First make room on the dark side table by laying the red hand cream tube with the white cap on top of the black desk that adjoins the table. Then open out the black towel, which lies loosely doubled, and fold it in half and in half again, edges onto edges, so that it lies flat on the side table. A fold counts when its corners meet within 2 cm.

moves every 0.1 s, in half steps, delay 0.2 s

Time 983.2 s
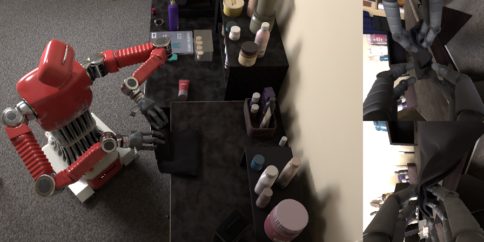C556 R472809431595525518476597496000t518492648i518508648m482509647r482494647e350825384 L473807453565542436470591529031t518523646i518476646m482476647r482524647e471790564

R497520499503500488500 L498516501
R496516500503500488500 L499512503501500502500
R496508502502500490500 L499506503
hold
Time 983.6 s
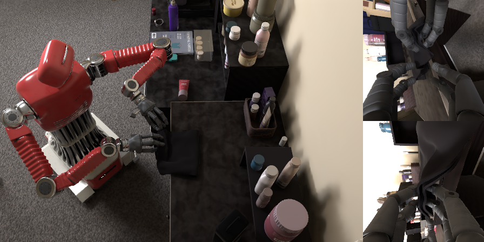C556 R472813431597515519485599497000t518492648i518508648m482508647r482494647e347834386 L473811453564543437469590530031t518523646i518476646m482476647r482524647e471791564

hold
R498496501 L498496501
hold
L502494499t500502500i500499500m500499500r500501500
L509490500500502500500
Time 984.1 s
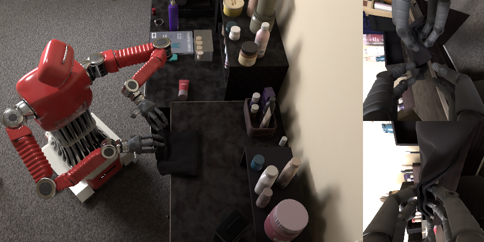C556 R471814431597512519488599498000t518492648i518508648m482508647r482494647e345837388 L473812453564544437469590531031t518523646i518476646m482476647r482524647e471792564

L515486499500504500500t500503500i500498500m500498500r500502500
L518482500499506498500i500498500m500498500r500502500
L517484499
L516488497500504500500
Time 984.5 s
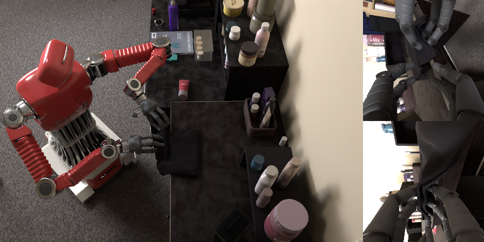C556 R471814431597512519488599498000t518492648i518508648m482508647r482494647e345837387 L476810453563544436470590531035t518526646i518475646m482475647r482525647e471792565

L513490494500506500500
L510488493
L507490492500504500500
L506492490t500499500i500501500r500499500
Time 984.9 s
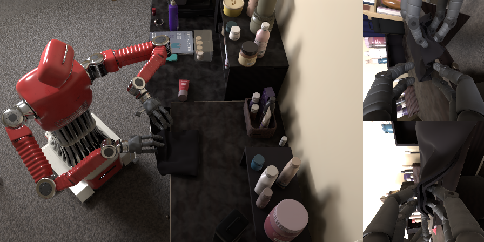C556 R471814431597512519488599498000t518492648i518508648m482508647r482494647e345837387 L479808452561543433471590532037t518527646i518474647m482474647r482526647e470791568

L505492491m500501500
L503494488t500497500i500505499m500506499r500494499
L502494490t500501500i500501500m500501500r500499500
L500496496t500500501
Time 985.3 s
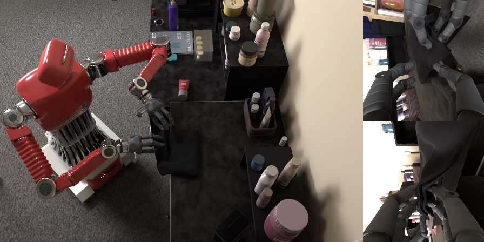C556 R471814431597512519488599498000t518492648i518508648m482508647r482494647e345837387 L480807449560544432471590533036t518526646i518474647m482474647r482526647e470791567

hold
Lt500499500
hold
Lt500497500i500502500m500503500r500497500
L498500501t500498499m500503499r500497499
L497502504t500493498i500510497m500511497r500490497
